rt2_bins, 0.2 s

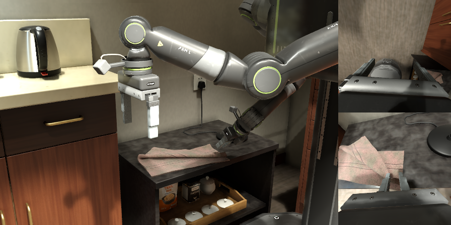R 20 -427 523, 12 -66 -74, -99 -6 -11, 24. L 593 -91 826, 0 0 -100, 0 -100 0, 110. Camera 939 556 1083, -53 -80 -30, -83 55 0

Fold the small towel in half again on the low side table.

0 130 125 144 139 147 146 200 128 128 128 128 128 128 0
